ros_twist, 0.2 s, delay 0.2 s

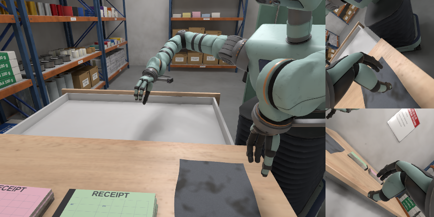R 565 -341 720, 53 31 -79, 67 42 61, 41, tips 13 12 104, 18 66 105, 3 67 105. L 573 110 712, 14 13 -98, 71 68 19, 42, tips 13 -12 105, 18 -66 106, 3 -67 106. Camera 951 239 993, -59 -70 -41, -77 64 0

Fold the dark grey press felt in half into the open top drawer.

right_twist: {linear: {x: 0.032, y: 0.103, z: -0.001}, angular: {x: -0.12, y: 0.17, z: 0.09}}
right_gripper: {position: 0.041}
right_thumb: {thumb_x: 0.000, thumb_y: 0.000, thumb_z: 0.000}
right_index: {index_x: 0.000, index_y: 0.000, index_z: 0.000}
right_middle: {middle_x: 0.000, middle_y: 0.000, middle_z: 0.000}
left_twist: {linear: {x: 0.002, y: -0.001, z: -0.005}, angular: {x: -0.03, y: 0.00, z: 0.00}}
left_gripper: {position: 0.042}
left_thumb: {thumb_x: 0.000, thumb_y: 0.000, thumb_z: 0.000}
left_index: {index_x: 0.000, index_y: 0.000, index_z: 0.000}
left_middle: {middle_x: 0.000, middle_y: 0.000, middle_z: 0.000}
